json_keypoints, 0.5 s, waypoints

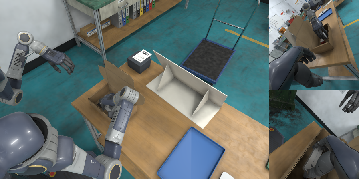R 402 -60 904, -1 2 -100, -23 97 2, 83, tips 15 -1 125, 21 86 129, 3 107 125, -13 98 122, -28 98 106. L 359 255 1016, 14 -12 -98, -43 89 -17, 60, tips 15 -9 125, 21 -84 125, 4 -84 126, -12 -85 122, -27 -87 109. Base. Camera 150 -492 1708, 44 43 -79, 69 -72 0
{"right": {"points": [402.7, -62.4, 1023.5, 413.5, -109.8, 902.3, 389.7, -9.9, 904.7], "thumb": [15.2, -1.0, 125.4], "index": [21.2, 86.3, 128.9], "middle": [3.4, 107.3, 125.4], "ring": [-13.0, 98.0, 121.6], "little": [-28.1, 98.4, 105.5]}, "left": {"points": [342.3, 269.5, 1133.7, 341.8, 290.0, 1008.9, 376.0, 219.3, 1022.6], "thumb": [14.9, -9.5, 124.7], "index": [21.1, -84.1, 125.5], "middle": [4.4, -84.1, 125.9], "ring": [-12.5, -84.8, 121.5], "little": [-27.3, -87.2, 109.1]}, "base": [0.0, 0.0, 0.000]}

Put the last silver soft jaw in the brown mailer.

{"right": {"points": [401.3, -62.8, 1011.0, 410.4, -102.8, 890.0, 390.2, -17.5, 892.1], "thumb": [14.9, 33.7, 124.4], "index": [17.6, 85.1, 128.9], "middle": [7.3, 78.8, 125.9], "ring": [-11.0, 88.3, 122.5], "little": [-28.1, 98.5, 105.7]}, "left": {"points": [342.3, 269.3, 1133.7, 341.7, 290.0, 1008.9, 376.1, 219.0, 1022.7], "thumb": [15.0, -9.3, 124.7], "index": [21.1, -84.3, 125.5], "middle": [4.4, -84.3, 125.9], "ring": [-12.4, -85.2, 121.5], "little": [-27.3, -87.4, 109.1]}}
